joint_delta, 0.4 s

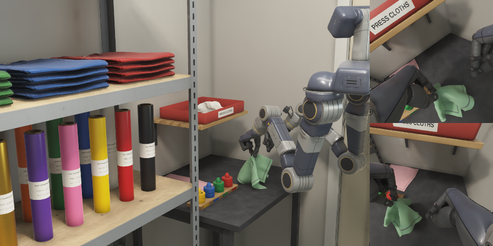R joints 7 8 2 117 25 -87 15, 454 -145 907, 3 50 -87, 99 -10 -2, 0, tips 7 48 122, 18 43 123, 6 43 74, -10 40 66, -21 39 59. L joints -27 25 -7 103 -7 -90 30, 470 -30 911, -1 -17 -98, -100 10 -1, 0, tips 16 -35 125, 17 -49 125, 6 -45 62, -10 -43 56, -22 -42 51. Torso joints 573. Base. Camera -461 1659 1490, 59 -77 -22, -80 -61 -2

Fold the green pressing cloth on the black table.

R506519502479505493475500t508494503i498508503m500500500r500500499l500500500 L498504499502499493501500t504463481i507533478m500501501r500500500l500500500 B500500500
